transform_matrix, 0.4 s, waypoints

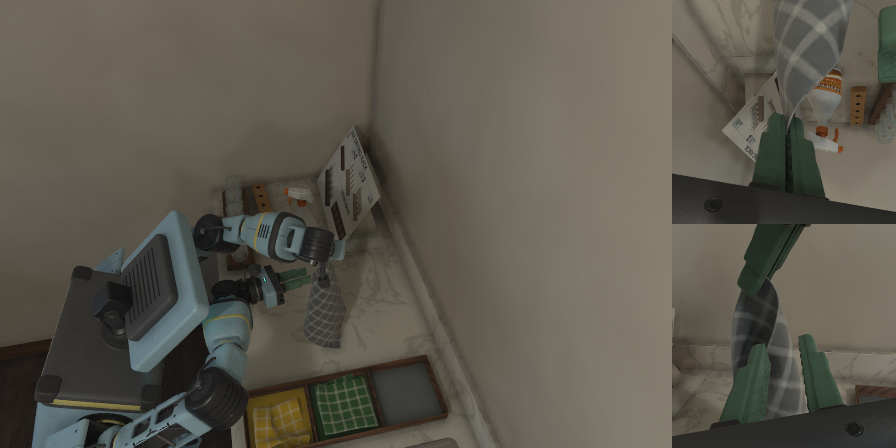R 538 134 350, 96 28 -6, 28 -94 17, 24. L 603 179 390, 17 59 -79, -96 27 0, 2. Base. Camera 512 -706 1396, 9 70 -71, 99 -12 1
right matrix: 0.005 0.281 0.960 0.538 0.184 -0.944 0.276 0.134 0.983 0.175 -0.056 0.350; gripper: 0.024
left matrix: -0.217 -0.962 0.168 0.603 -0.760 0.274 0.589 0.179 -0.612 0.000 -0.791 0.390; gripper: 0.002
base: 0.000 0.000 0.000

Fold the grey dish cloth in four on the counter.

right matrix: 0.005 0.281 0.960 0.554 0.184 -0.943 0.276 0.141 0.983 0.175 -0.056 0.350
left matrix: -0.218 -0.961 0.169 0.603 -0.760 0.276 0.589 0.179 -0.612 0.000 -0.790 0.390; gripper: 0.000
